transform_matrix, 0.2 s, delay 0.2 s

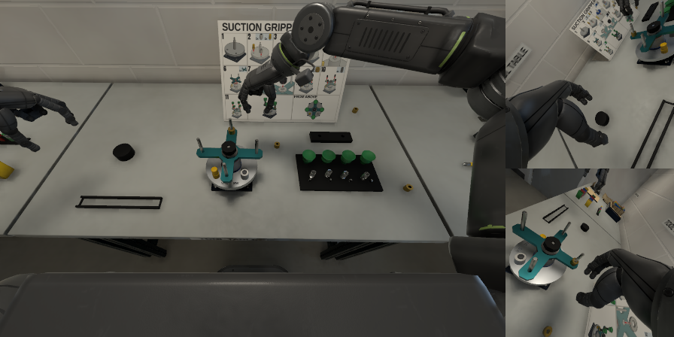R 506 -10 179, 0 0 -100, 17 98 0, 33, tips 13 16 104, 20 62 106, 6 62 105, -8 33 55, -18 33 50. L 380 400 222, 0 0 -100, -91 42 0, 64, tips 12 -1 105, 20 -78 105, 5 -78 105, -9 -34 56, -18 -33 50. Base. Head 0 57. Camera 123 2 493, 54 0 -84, 0 -100 0
right matrix: -0.985 0.174 0.003 0.506 0.174 0.985 -0.002 -0.010 -0.004 -0.002 -1.000 0.179; gripper: 0.033; thumb: 0.013 0.016 0.104; index: 0.020 0.062 0.106; middle: 0.006 0.062 0.105; ring: -0.008 0.033 0.055; little: -0.018 0.033 0.050
left matrix: -0.422 -0.907 -0.001 0.380 -0.907 0.422 -0.002 0.400 0.002 0.000 -1.000 0.222; gripper: 0.064; thumb: 0.012 -0.001 0.105; index: 0.020 -0.078 0.105; middle: 0.005 -0.078 0.105; ring: -0.009 -0.034 0.056; little: -0.018 -0.033 0.050
base: 0.000 0.000 0.000
head: 0.001 0.999

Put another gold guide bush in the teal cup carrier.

right matrix: -0.869 0.494 0.002 0.537 0.494 0.869 -0.006 -0.126 -0.005 -0.004 -1.000 0.158; gripper: 0.034
left matrix: -0.422 -0.907 -0.001 0.381 -0.907 0.422 -0.001 0.399 0.002 0.000 -1.000 0.222; gripper: 0.065; index: 0.019 -0.078 0.105
